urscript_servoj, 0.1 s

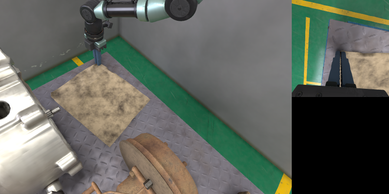R joints 40 16 -23 56 7 -71 -71, 410 -156 13, 0 0 -100, -78 63 0, 2. Torso joints 802. Camera 283 386 600, -13 -53 -84, -99 0 15
servoj([0.6910, 0.2816, -0.4009, 0.9784, 0.1187, -1.2379, -1.2334])
rq_move(248)
set_torso([0.802])

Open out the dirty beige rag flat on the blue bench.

servoj([0.6981, 0.2608, -0.4008, 1.0166, 0.1098, -1.2568, -1.2330])
rq_move(255)
